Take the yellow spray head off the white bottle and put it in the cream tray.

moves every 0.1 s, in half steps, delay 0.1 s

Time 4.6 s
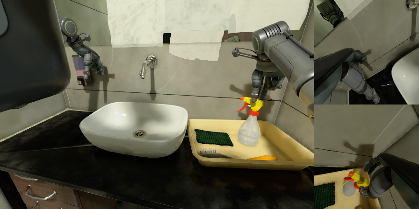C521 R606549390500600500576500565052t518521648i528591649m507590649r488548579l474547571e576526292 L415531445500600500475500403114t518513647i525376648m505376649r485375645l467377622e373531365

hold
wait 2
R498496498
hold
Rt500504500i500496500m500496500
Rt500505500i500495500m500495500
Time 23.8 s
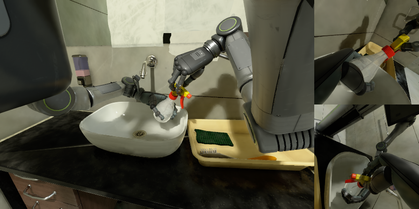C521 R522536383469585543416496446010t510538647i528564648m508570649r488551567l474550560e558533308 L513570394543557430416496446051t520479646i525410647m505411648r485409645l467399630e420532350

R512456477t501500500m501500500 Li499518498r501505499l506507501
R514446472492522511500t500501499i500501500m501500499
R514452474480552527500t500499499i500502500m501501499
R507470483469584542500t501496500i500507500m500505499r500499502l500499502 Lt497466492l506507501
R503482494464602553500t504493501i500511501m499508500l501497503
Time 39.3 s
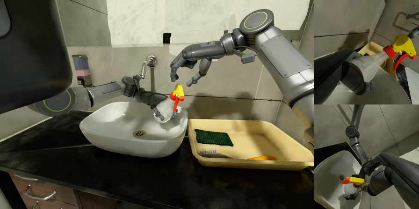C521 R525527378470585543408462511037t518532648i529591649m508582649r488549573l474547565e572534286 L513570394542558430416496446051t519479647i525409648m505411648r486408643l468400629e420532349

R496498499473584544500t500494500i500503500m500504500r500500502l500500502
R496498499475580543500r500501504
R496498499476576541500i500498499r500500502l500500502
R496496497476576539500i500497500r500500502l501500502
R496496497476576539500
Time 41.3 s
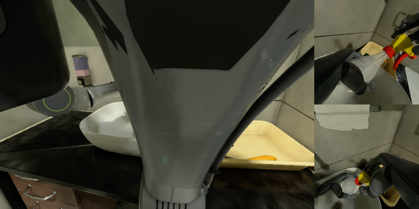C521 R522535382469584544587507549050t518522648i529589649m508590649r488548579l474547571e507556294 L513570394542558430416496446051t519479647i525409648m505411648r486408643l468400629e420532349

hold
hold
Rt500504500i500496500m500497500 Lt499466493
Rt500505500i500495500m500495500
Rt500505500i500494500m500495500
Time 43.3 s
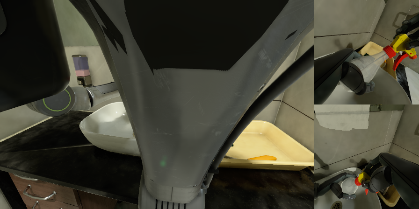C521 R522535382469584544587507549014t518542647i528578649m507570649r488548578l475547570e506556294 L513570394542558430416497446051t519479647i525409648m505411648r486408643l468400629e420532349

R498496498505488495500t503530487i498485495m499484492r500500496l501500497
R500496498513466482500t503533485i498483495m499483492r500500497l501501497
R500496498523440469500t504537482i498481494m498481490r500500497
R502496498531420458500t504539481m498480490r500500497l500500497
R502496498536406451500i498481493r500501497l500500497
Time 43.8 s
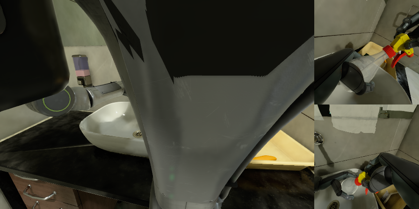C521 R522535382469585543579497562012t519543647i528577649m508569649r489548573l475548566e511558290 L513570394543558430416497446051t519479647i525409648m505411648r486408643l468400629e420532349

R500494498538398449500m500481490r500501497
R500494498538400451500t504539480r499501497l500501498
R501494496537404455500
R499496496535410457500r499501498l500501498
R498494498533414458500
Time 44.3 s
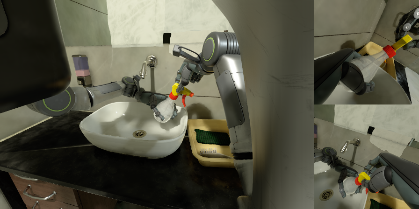C521 R522535383470585543507457590011t518543647i528576649m505568648r488549568l474548562e540556272 L513570394543557430416496446051t519479647i525409648m505411648r486408643l468400629e420532349

R498494500532418460500
R498492500530420460500t503539480r500502499l500501500
R498494500530420462500
R498492500530418460500
R498492500531414458500
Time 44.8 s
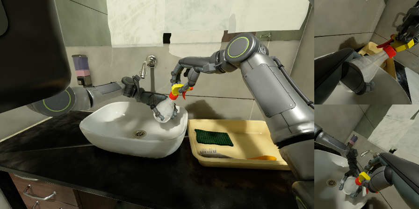C521 R522534383470585544445447565011t518543647i528576649m505568648r488551567l474550561e559547272 L513570394543557430416497446051t519479647i525409648m505411648r486408643l468400629e420532349

R496492499531410454500
R496492499534406453500
R494494499534402451500 Lt503459489i499524496m500509498r500504501l500505501
R494494499534404453500
R494492497529412456500
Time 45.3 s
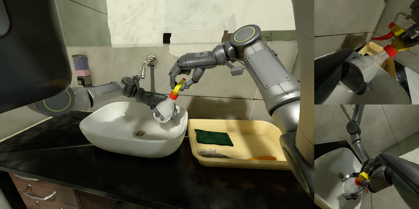C521 R522534383470584545406465502011t517543647i528575648m505569648r488551567l474550561e565538288 L513571394542558430416497446049t519478646i525409648m505412648r485408644l467400629e420532349

R497488493521436467500
R500482490511462479500 Lt502459489m500509498r500506499
R502484488504482488500
R502488490t504537482m501479489
Rt503530487i497486495m501482491r500501499l500500499
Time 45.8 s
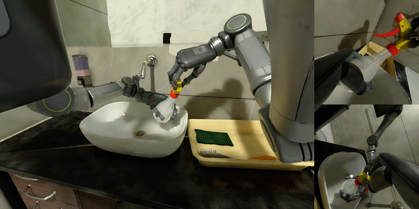C521 R522532382469584545408485465011t516544647i528575648m505570649r488551567l474550561e563533302 L513570394542558430416497446049t520478646i524409648m505413648r485409644l467400629e420533349

Rt502526489i498488496m501484492
hold
hold
hold
hold
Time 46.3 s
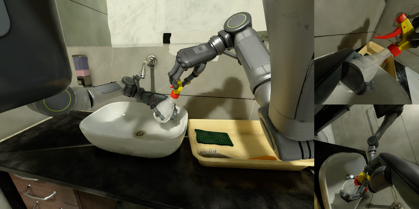C521 R523532382469584544408485464011t516544647i528575648m508571649r488552566l473550560e563533302 L513570394542558430416496446049t520478646i524409648m505413648r485409644l466400629e420532349

hold
hold
hold
Rt503526489l501500501
hold
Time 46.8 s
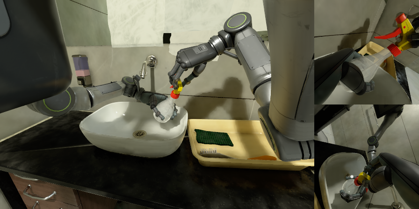C521 R523532382469584544408485464011t516544647i528575648m508571649r488552566l473550560e563533302 L513570394542558430416496446049t520478646i524409648m505413648r485409644l466400629e420532349

hold
hold
hold
hold
hold
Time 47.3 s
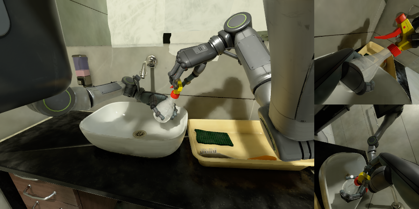C521 R523532382469584544408485464011t517544647i528575648m508571649r488552566l474550560e563533302 L513570394542558430416496446049t520478646i524409648m505413648r485409644l466400629e420532349

hold
Rt504526489
hold
hold
hold
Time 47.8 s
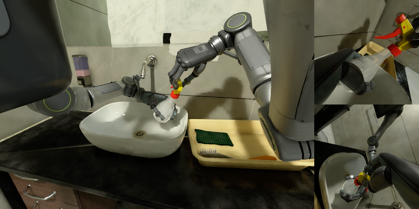C521 R523532382469584544408485464011t517544647i529575648m508571649r488552566l474550560e563533302 L513570394542558430416496446049t520478646i524409648m505413648r485409644l466400629e420532349

hold
hold
hold
hold
hold
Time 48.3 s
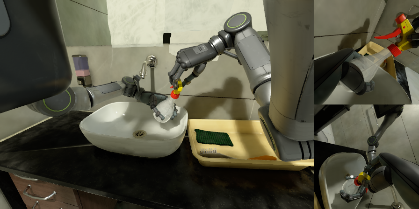C521 R523532382469584544408485464011t517544647i529575648m508571649r488552566l474550560e563533302 L513570394542558430416496446049t520478646i524409648m505413648r485409644l466400629e420532349

hold
R504474486497504504500
R512450474495512507500
R522426461489530517500
R527416454484548524500t505529488i497488496m498482491
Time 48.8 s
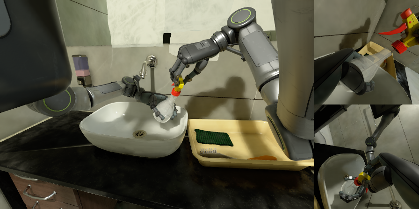C521 R524527380469584544407482468011t517544647i529575648m508571649r488552566l474550560e566531301 L513571394542558430416496446049t520478646i524409648m505413648r485409644l466400629e420532349

R530412450479560531500t505532485i497486495m498480489
R530410448476566535500t506536482i497483494m498478488
R530410452476568537500t506538481m499478488
R527412454478566537500i498482494m500478488
R524422459481560533500m504479488
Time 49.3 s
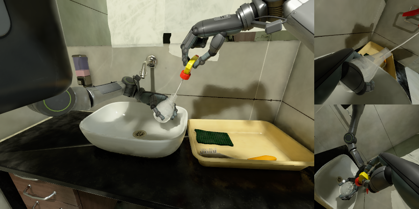C521 R531509370470585544409461515011t517543647i527575648m502568648r488552566l474550560e586520282 L513570394542558430416496446049t520478646i524409648m505413648r485409644l466400629e420532349

R520434463484550528500
R512456476489532519500t502538481m497480490
hold
hold
Rt500532486i498487496m497483491
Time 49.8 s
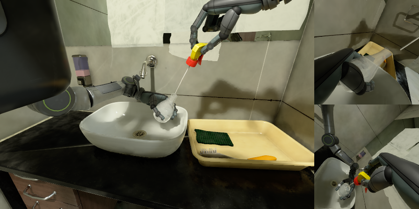C521 R535499365469585544424451542011t521543647i528574648m510569649r488552566l474550560e599506265 L513570394542558430416496446049t520478646i524409648m505413648r485409644l466400629e420532349

Rt499527489i498490497m496485493
hold
R511506496498508498500t498521492i498492497m499488494 Lt501466492i500521497m500507498r501505500
R533524499491518493500t498516494i499495498m500490495 Lt500474495i500517498m500505499r501504500
R562544503482532485500t498513496i500497499m500491496 Lt499479497i500514499m500503499r501503500l501504501
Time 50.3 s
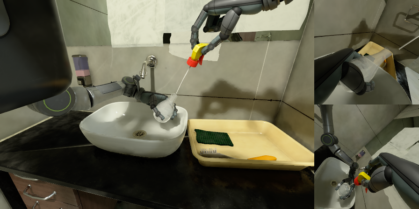C521 R536500365471585544425451544012t519543647i527575648m508570649r488552566l474550560e599506264 L513570394542558430416496446049t520478646i525409648m505413648r485409645l466400629e420532349

R586560507475542480500t498511497i500498500m499493497 Lt499482498i500511499m500502499
R600572509473550476500t498510497 L496494497498500498500t499484499i500510500m500501500r500502500l501503501
R600582507472554473500m500492496 L496490499493498493500t499485499i500509500
R596590507474556472500t498511496 L494486499488496488500t499486499m500501500l501502500
R592594506476556470500 L494482499484494485500t499486499i500509499r500501500
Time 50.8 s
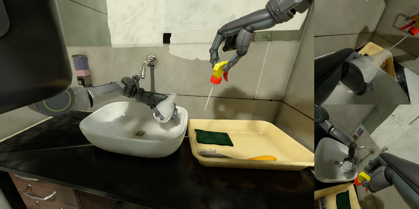C521 R556515366496594533438472573013t518542648i527575649m508570649r488552566l474550560e600504259 L513570394544555429416497446053t520482647i525408649m505412649r485409645l466400630e419532349

R586600507481556469500 L492482499482494485500m500500499
R577604510485556465500t498510497i500499499m499493497 L494482499482494485500t500487500i500508500
R573608513487556464500 L494482499480494485500l501503501
R575608515490556462500t497509498 L496482499480494483500m500500501
R579608514492556460500t498509497 L494482499480494483500
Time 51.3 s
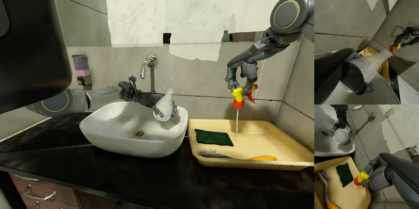C521 R575537368527595516468493595013t518542648i528576648m507570649r488552566l474550560e589521261 L513566394552540425418499443056t519483648i525407649m505411648r485408645l467400629e417533350

R585604513495556457500t498509497i500499500 L494482497482494485500t500486499m500501500l500502500
R582600508496550459500 L495482495482494485500
R568594506498540463500 L495482495482494485500
R536588505498526473500 L494482497482494485500
R493580505495514483500 L494482497482494483500l501503501
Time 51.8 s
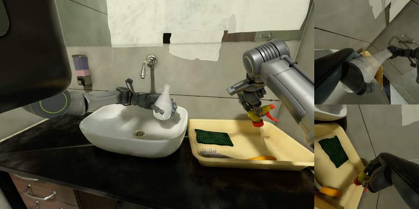C521 R594558370553585498503501600013t518542648i528576648m507571649r488552566l474550560e568542267 L512562394559523423421500439055t520483648i525407649m505411649r485408645l466400629e416534350

R459574506491506491500 L494482497482494485500
R440570507488502496500 L494484497482494485500
R436570506486500498500t498507498m500494498 L494486497486496488500t501487499l501502500
R441574505486500500500t498506498i500501500m500495498
R448574506486500500500r500500501
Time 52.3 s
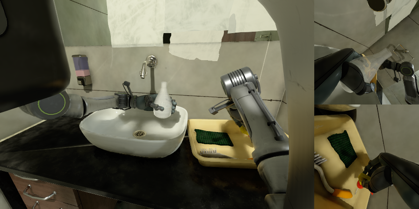C521 R586574371557582490507507599014t517542648i528575649m507570649r488552566l474550560e549552271 L512559394564507423423500436055t520483647i525407649m505411649r485408645l467400629e415535349

R457574505488500500500t498506498i500499500m500495498
R467568505488500500500t499503499i500499500m500497499r500499501l501499501
R473562502490500500500r500499502l501499502
R480556501492498501500t500504499r500499502
R482554499494498501500r500499502l500500502
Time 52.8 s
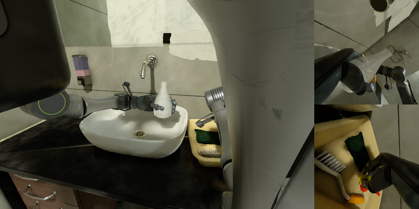C521 R579588372557580482508516598015t517541648i528576649m508571649r488551568l474549562e536557275 L512559394564506423423500436055t520483647i525407649m505411649r485408645l467400629e415535349

R486542498494500501500
R492524499r500499501
hold
Rt501506499
Rt502508498r499501499 Li499509499l500503501
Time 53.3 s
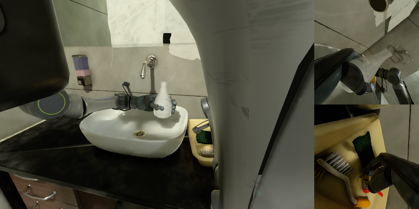C521 R577595372557580479508520598015t516540648i528575649m508570649r488549570l474549563e532558276 L512559393564506423423500436055t520483647i525407649m505411649r485408645l467400629e415535349

Rt503509498i500499500m500497499r499501498l501500499
Rt503510497i500498499m500496498l501501498
Rt503511497r500501498l500501498
Rm499495498r500501498 Ll501501500
Ri500498500l500500499 L496496499
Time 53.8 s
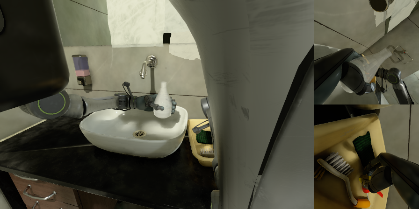C521 R577595372557580479507520598014t516541648i528575648m508570648r488551568l474550562e532558276 L512559394564506423423500436055t520483647i524408649m505411649r485408645l466400630e415535349

hold
hold
hold
hold
Rt502508498m500497499
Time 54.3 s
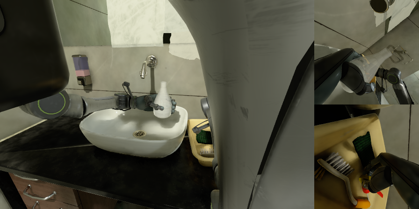C521 R577595372556580479507520598014t516541648i528575649m507570648r488551567l474550561e532558276 L512559394564506423423500436055t520482647i524408649m505411649r485408645l466400629e415535350

Rt501503500i500499500m500499500
Rt500499500i500501500m500501500 Lt500487499m500500501l501502501
hold
Ri500502500m500501500
Rt500499500i500502500m500501500 Lm500501499l502502500
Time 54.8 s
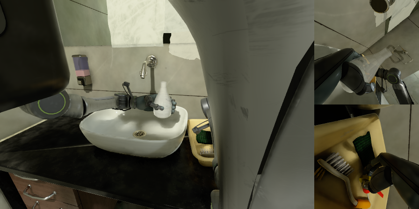C521 R577596372556580479507520598017t516539648i528575649m507571649r488551567l474550561e532558276 L512559394564506423423500436055t520482647i524408649m505411650r485408645l466399630e415535350

Rt500497500i500504500m500503500 L496496497
Rt501491500i500507500m500508500r500499502l501498502
Rt501489500i500510501m500512501r501496504l501497504
Rt501488500i500512501m500513501r500498507l501497504
Rt501489500i500512500m500512500r500499504l501499506
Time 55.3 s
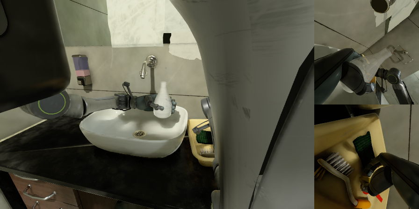C521 R577596372556580479507520598036t517529648i528585649m507581649r488548570l474547564e532558276 L512559394564506423423500436054t520482647i524408649m505412649r485408645l467399629e415535350

R496498497t501492500i500508500m500508500r500500503
Ri500503500r500500502
Ri500499500r500500502l500500502
R498492500i500498500r500500502l500500502
R496468499i500498500r500500502
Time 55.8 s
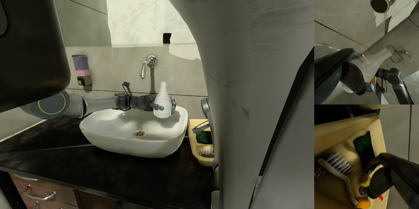C521 R577596372556580479507520598055t518520648i528594649m507591649r488548575l474546569e532558276 L512559394564506423423500436054t520482647i524408649m505412649r485408645l467399629e415535350

R494436501r500500503
R488408502i500499500 L498496498
R485390504500498502500
R476382509501496506500
R470376512500492512500
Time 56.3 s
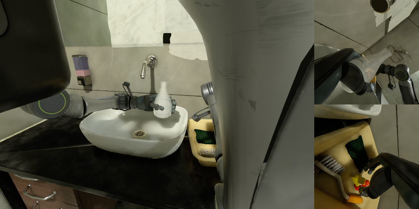C521 R575581373556581480506520598054t518520648i528592649m507591649r488548578l474547571e534557278 L512559394564506423423500436054t520482647i524408649m505412649r485408645l467399629e415534350

R457374516501488522500
R446370520500482528500
R439370525499480534500 L496496497
R435372530498478536500
R428380535500478538500
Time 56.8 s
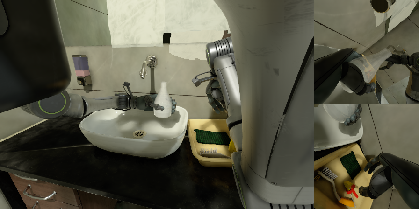C521 R565556377543589487492518598054t518520648i528592649m507591649r488548578l474547571e545550289 L512559394564506423423500436054t520482647i524408649m505412649r485408645l467399629e415534350

R419388538502476539500
R409398541504476539500
R401404541504474537500
R392414544506474537500
R386424545507476535500
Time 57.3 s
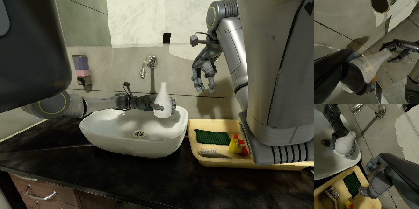C521 R546535386520598494471511595054t518520648i528592649m507591649r488548578l474547571e555537305 L512559394564506423423500436054t520482647i524408649m505412649r485408645l467399629e415535350

R380438544507478533500
R374450541506482529500
R369464539505486521500 Lt499487499m500499500r501502499l501503501
R371478535
R395510526
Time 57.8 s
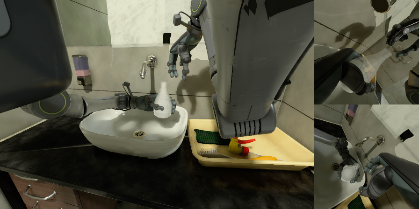C521 R521524396501600500457500590054t518520648i528592649m507591649r488548578l474547571e545533319 L512559394564506423423500436055t520482647i524408649m505411649r485409645l466399630e415535350

R427540517 Lm500502499r501501500l501502500
R461562506
R484564500
R494544497
Lm500501500r500501500l501503501
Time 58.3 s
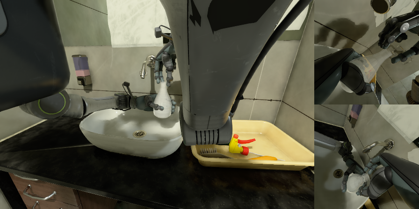C521 R509533399500600500456500590054t518520648i528592649m507591649r488548578l474547571e527539320 L512559394564506423423500436055t520482647i524408649m505411648r485408645l466399629e415535350

R498504500502500500500
hold
R498498498
hold
R496500497t500504500i500496500m501496500 Ll502502500
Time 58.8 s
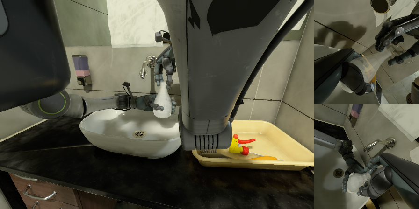C521 R509535399499600501456499590054t518520648i528592649m507591649r488548578l474547571e526540318 L512559394564506423423500436055t520482647i524408649m505411649r485408645l466399630e415535350

R494500501t500505500i500495500m501495500
R491502503t500505500i500495500m500495500
Rt500504500i500495500m500494500
Rt500504500i500495500m500494500
Rt500504500i500495500m500494500
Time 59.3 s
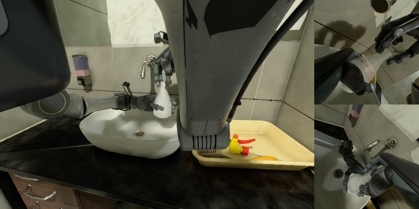C521 R508536399499600501456499590041t518525648i528585649m508584649r488548578l474547571e525541318 L512559394564506423423500436055t520482647i524408649m505411649r485408645l467399629e415535350

Rt500504500i500495500m500494500
Rt500504500i500495500m500494500
Rt500505500i500495500m500494500
Rt500505500i500495500m500500499
Rt500505500i500495500m500501499
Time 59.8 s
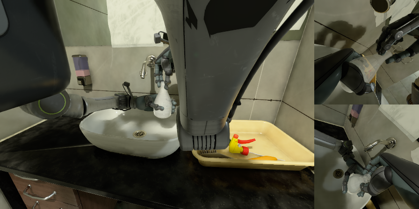C521 R508536399499600501456499590027t518532648i528577649m508576650r488548578l474547571e525541318 L512559394564506423423500436055t520482647i524408649m505411649r485408645l467399629e415535350

Rt500505500i500495500
Rt500505500i500499500
Rt500509497i499494498m500496498
Rt502524491i498486495m499488495r500500497l501500498 Lt501487499m500500501l501503501
Rt504535485i497480493m499482493l501501497
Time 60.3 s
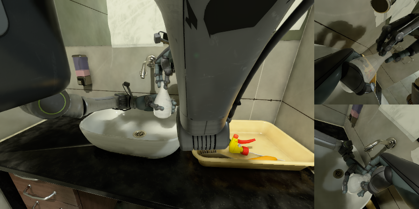C521 R508536399499600501456499590021t518537648i528574650m508577648r488548578l474547570e525541318 L512559394564506423423500436055t520482647i524408649m505411649r485408645l467399629e415535350

Rt503528489i497484494m499486495r500500496
Ri497484494r500500497l501501497 Lm500501499
Rt503531487i497482493m500484493r500500497l500500497
Rt502527490i497484495m500486495r500500497l500500497
Rr500501497l500500497
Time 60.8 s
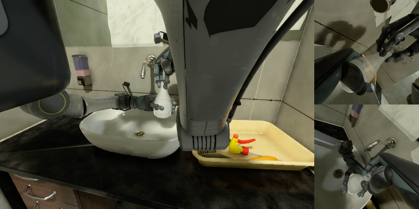C521 R508536399499600501456499590018t519538647i529573649m507576648r489548573l475548566e525541318 L512559394564506423423500436054t521482647i524408649m505412649r485408645l466399630e415535349

Rt502531487i497482493m499484493r500501497l500501497
Rt503532487i497481493r499501497l500501497 Lt500494500i500504500l501501500
Rt502527490i497484494m500486494r499501497 Lt500501500i500501500r500501500l501500500
Rt502531487i496483493m500485493l500501498 Li500499500m500499500r500499500l500499500
Rt502527490i497485495m500487495r500501498 Ll500499500
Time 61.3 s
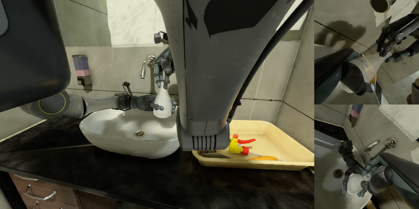C521 R508536399499600501456499590018t519538647i529573649m507576648r488549568l474549561e525541318 L512559394564506423423500436057t521485647i524407649m505412649r485408645l466398630e415535349

Rr500502499l500501499 Lt500499500i500499500m500498500r500498500l500499500
Rr500502499 Lt500499500i500499500m500498500r500498500
Lt500504500i500495500m500494500r500494500l501495500
Lt498509500i500491500m500488500r500490500l502493499
Lt497514500i500489500m500486500r500488500l502494498
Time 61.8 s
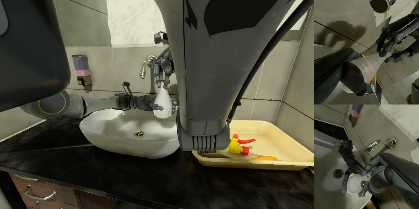C521 R508536399499600501456499590018t519538647i529573649m507576649r488551567l474550560e525541318 L512559394564506423423500436065t521487647i524403649m505406649r485403645l466393629e415535349

Lt497516500i500489500m500486500r500488500l502491496
Li500490500m500488500r500489500l500491496
Lt500508500i500490500m500489500r500490500
Lt500506500i500491500m500490500r500490499l499492496
Li500493500l499496498
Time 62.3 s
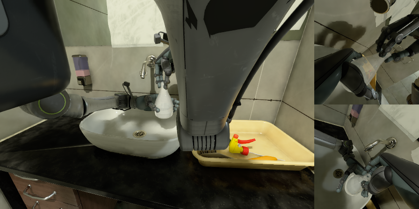C521 R508536399500600501456499590018t518538647i529573649m507576649r488551566l474550560e525541318 L512559394564506423423500436103t518506647i525385649m504385649r485385645l467382625e415535350

Lt500501500
Lr500499500l500501500
R508486489500506500500 L486494502l500501501
R528468474500518500500 L466488511l500501501
R556452462500530500500 L446482520l500502501
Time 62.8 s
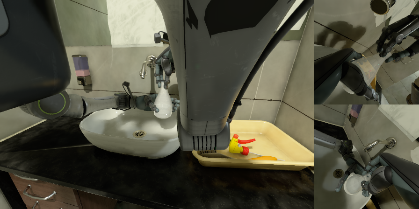C521 R509535399499600501458499591018t518538647i529573649m507576649r488551566l474550560e525541318 L511558394564506423423500436110t518508648i525380649m504381649r485380644l467379623e415535350

R580440456500542500500t503529488i497483493m500485493 L434476524l500501501
R601442463500550500500t504533486i496481492m499483492 L430474522
R619456476498556500500t505537484i496480492m499480491 L424476521
R631472492498556500500t506538482i496480491m499480490 L423476514
R635484505498554500500 L421476512
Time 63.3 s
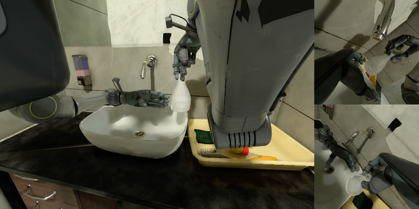C521 R528525392499600501489499599017t517538647i528572649m507576649r488551566l474550560e542537315 L498554400564507424423500436110t518508648i525380649m504380649r485380644l466380624e406538350

R636490511500554498500 L424472511
R636496511500554498500 L422474510
R635504505500554498500 L424472509
R634516496500554498500 L426474507
R631524488500554498500 L441478503
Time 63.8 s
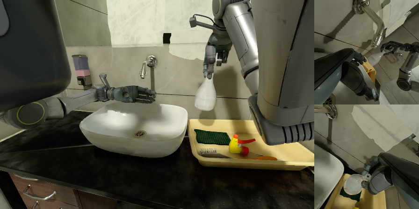C521 R557525394499600500528500596017t517539647i529571648m507576649r488551566l474550560e561529309 L482549402564507424424500436110t518508648i525380649m504380649r485380644l466380624e395542349

R630530482500552498500 L464486500
R629534477500552498500
R628538473500552498500
R628540473501554496500
R628540473501554496500
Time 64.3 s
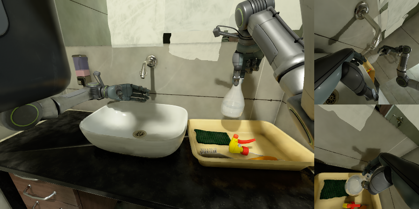C521 R585532390499600500562501578017t517539647i529571648m507576649r488551566l474550560e573526299 L476547403564506423423500436110t518508648i525380649m504380649r485380644l466380624e390543349

R619552478501550496500
R602572481500544498500
R573598485500534498500
R542618490500522498500
R517616495t507538483i495480492m499479490
